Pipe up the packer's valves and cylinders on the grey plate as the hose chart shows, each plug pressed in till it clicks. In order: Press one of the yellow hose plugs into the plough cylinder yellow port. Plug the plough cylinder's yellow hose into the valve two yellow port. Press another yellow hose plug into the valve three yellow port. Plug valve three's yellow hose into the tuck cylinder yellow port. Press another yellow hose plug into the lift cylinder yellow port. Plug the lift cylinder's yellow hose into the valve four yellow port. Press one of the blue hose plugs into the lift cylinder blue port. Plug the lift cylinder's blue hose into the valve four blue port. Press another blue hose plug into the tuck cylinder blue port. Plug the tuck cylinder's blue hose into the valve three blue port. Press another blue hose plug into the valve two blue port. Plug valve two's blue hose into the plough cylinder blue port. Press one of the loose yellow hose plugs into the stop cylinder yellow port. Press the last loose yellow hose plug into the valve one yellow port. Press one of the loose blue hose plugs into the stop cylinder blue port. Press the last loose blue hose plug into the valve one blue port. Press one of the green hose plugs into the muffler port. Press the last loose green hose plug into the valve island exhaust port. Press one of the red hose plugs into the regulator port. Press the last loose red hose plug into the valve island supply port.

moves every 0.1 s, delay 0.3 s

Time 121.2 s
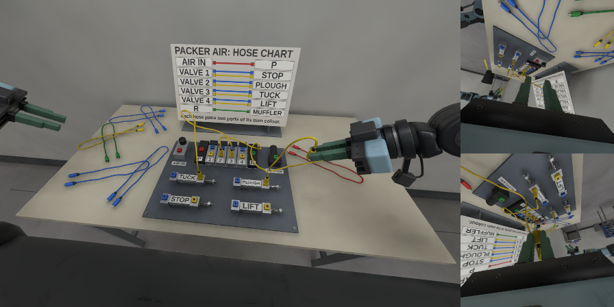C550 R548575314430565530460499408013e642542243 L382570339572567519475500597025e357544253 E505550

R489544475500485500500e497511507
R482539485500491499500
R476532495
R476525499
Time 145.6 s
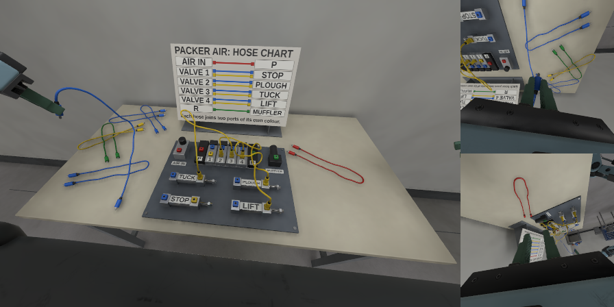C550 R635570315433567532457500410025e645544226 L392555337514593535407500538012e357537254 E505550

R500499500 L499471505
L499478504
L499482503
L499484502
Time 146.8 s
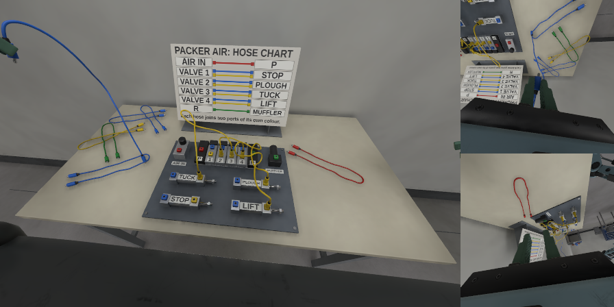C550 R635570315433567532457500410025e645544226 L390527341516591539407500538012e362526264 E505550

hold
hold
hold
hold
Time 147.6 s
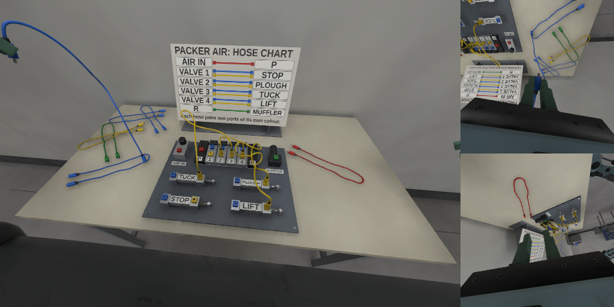C550 R635570315433567532457500410025e645544226 L391527341516591539408500538012e362526264 E505550

L540521488503511498500
L543523487504513497500
L545525486504515496500e496507492
L545525485503516496500e497505494
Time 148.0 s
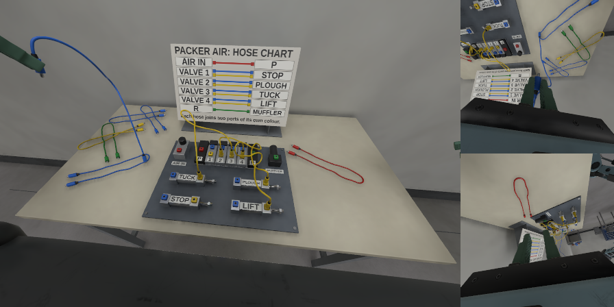C550 R635570315433567532457500410025e645544226 L403534338521589540412500547012e361529262 E505550

L544524485504517496500
L544525485504518495500
L544525486504518495500
L542525487503517495500
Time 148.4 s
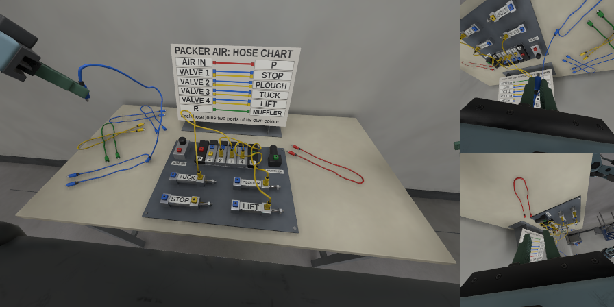C550 R635570315433567532457500410025e645544226 L423544332534586539424500565012e359533259 E505550

L540526487503517495500
L538528487503518494500
L537530487503518494500
L536531486502517494500e506504512
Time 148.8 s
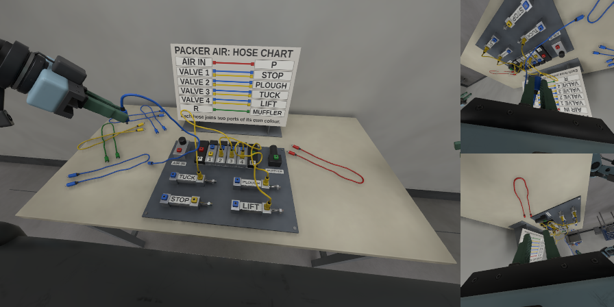C550 R635570315433567532457500409025e645544226 L442555326549581533444501583012e359536260 E505550

L536532485501517495500e507506515
L536533484502517494500e508511517
Re500499501 L535534482501516494500e510512519
L535533480501516495500
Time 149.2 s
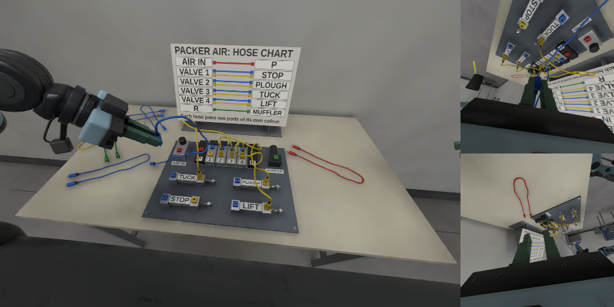C550 R635570315433567532457500410025e645544226 L458569320563575520468501595012e361539264 E505550

L535532479501515495500
L534534478500513495500
L535533481500511496500
L536533485499510497500e524517528
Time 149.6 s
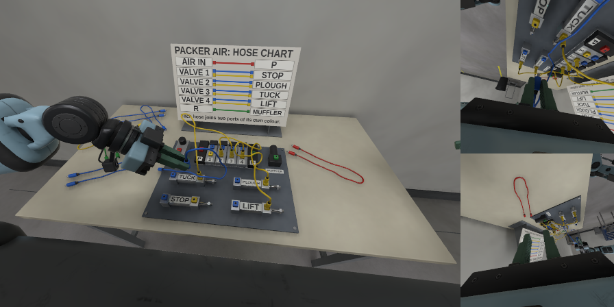C550 R635570315433567532457500410025e645544226 L474584311572570505493501600012e365544272 E505550

L534530490e526514527
L530527493500502499500e523513522
L525522495
L520517497
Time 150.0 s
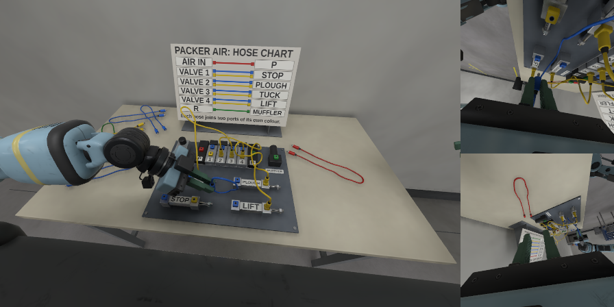C550 R635570315433567532457500410025e645544226 L490598304575565492509502600012e374552284 E505550

L515513499
L512511499
L509507499
L505504500
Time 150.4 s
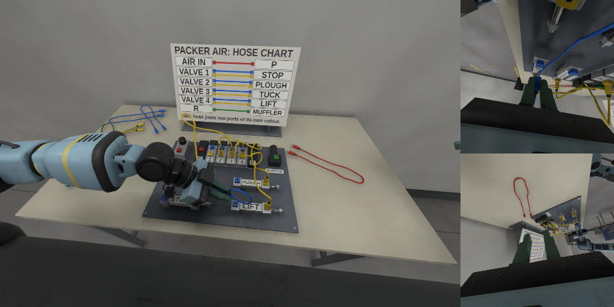C550 R635570315433567532457500410025e645544226 L500607302576565491510502599012e383557292 E505550

L502502500
hold
hold
L500500500
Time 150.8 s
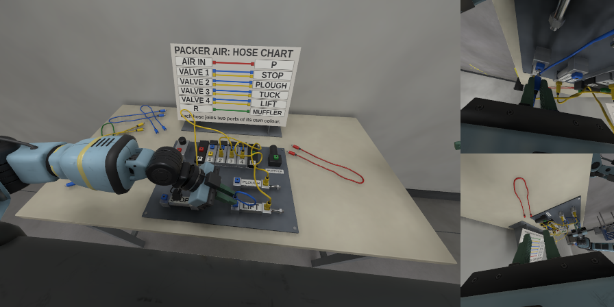C550 R635570315433567532457500410025e645544226 L504610302576565491510502600012e387559295 E505550

hold
hold
hold
L500503500501500500500
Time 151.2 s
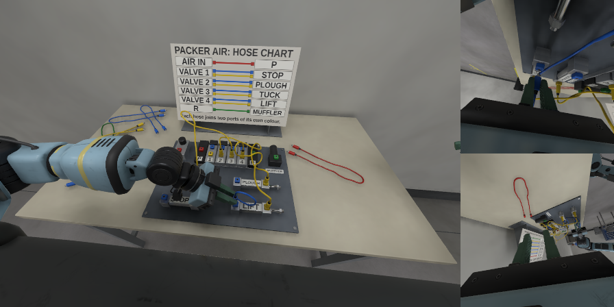C550 R635570315433567532457500410025e645544226 L504610302576565492510502600012e387560295 E505550

L501506499502500500500
L501507499
L500507500
L499508500
L499511500
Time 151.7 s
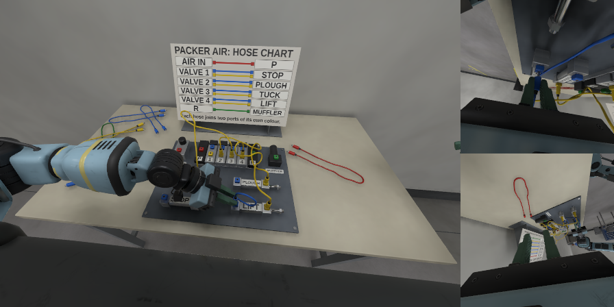C550 R635570315433567532457500410025e645544226 L504612301576565493510500600012e388560295 E505550

L500513500
L500514500
L500512500
L500511500
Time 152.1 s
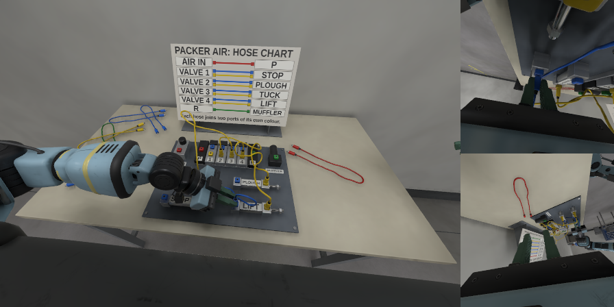C550 R635570315433567532457500410025e645544226 L504614302576564493510500600012e388562294 E505550

L500508500
L500504500
L500502500
L500500500500500502500
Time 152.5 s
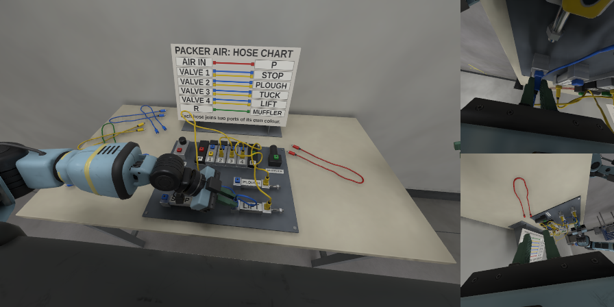C550 R635570315433567532457500410025e645544226 L504615302577564493510500600012e388563294 E505550

hold
hold
L500501500
L500502501500500500516
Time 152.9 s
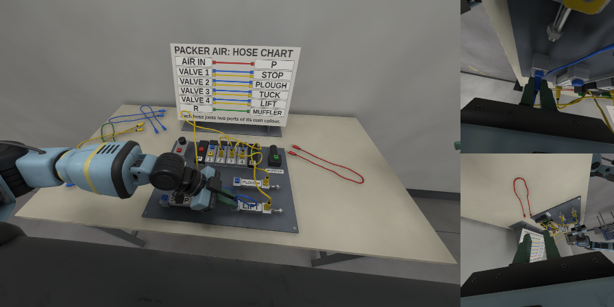C550 R635570315433567532457500409025e645544226 L504614301575565493509500600012e388562294 E505550

hold
hold
hold
hold
hold
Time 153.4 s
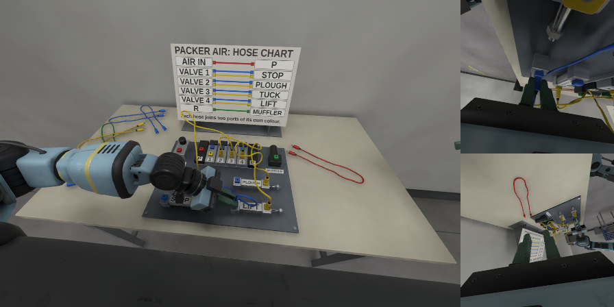C550 R635570315433567532457500410025e645544226 L504615302576565493510500600012e388562294 E505550

L499499500
L493493500e495491498
L485485501
L476478502
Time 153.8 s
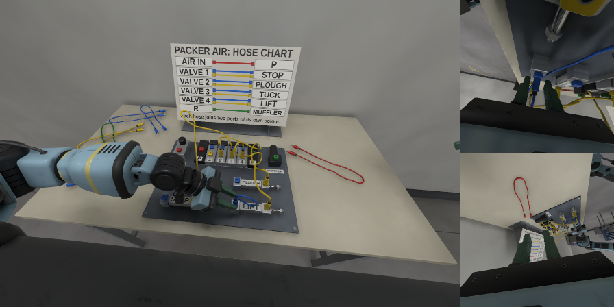C550 R635570315433567532457500410025e645544226 L504615302575565493510500600028e388563294 E505550

L469473503
L464466504
L464462503
L471461502
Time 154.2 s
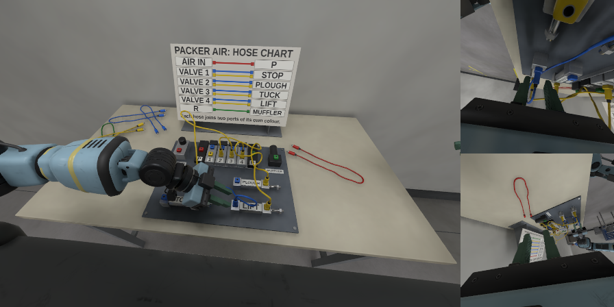C550 R635570315433567532457500410025e645544226 L496608302575565493509500600028e379556288 E505550

L480463502500500500497
L487468501
L492474501e496488494
L496482501e499490498
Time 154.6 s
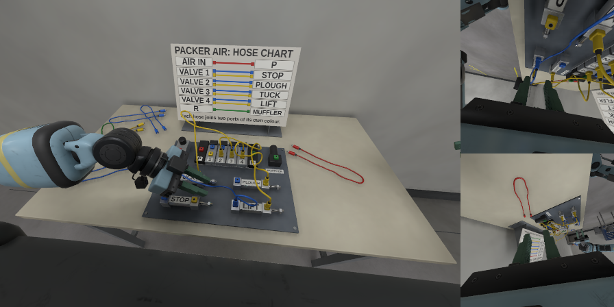C550 R635570315433567532457500410025e645544226 L482591304575565493509500600028e369549278 E505550

L498489501
L499494500
hold
hold
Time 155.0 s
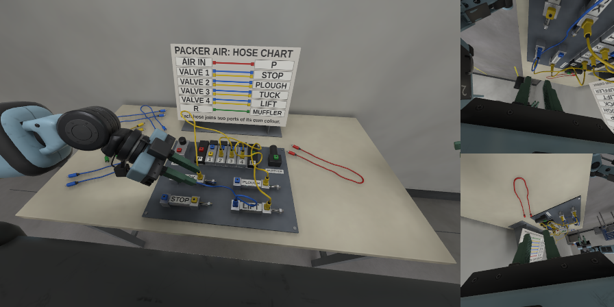C550 R635570315433567532457500410025e645544226 L479582304575565493509500600025e367545276 E505550

hold
B502498500
B509491500
B518483500
B524476500
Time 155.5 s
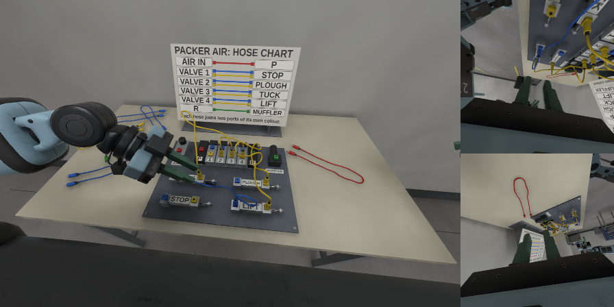C550 R635570315433567532457500410025e645544226 L479580304575565493509500600025e367545276 E505550

B527473500
B526475500
B520481500
B510490500
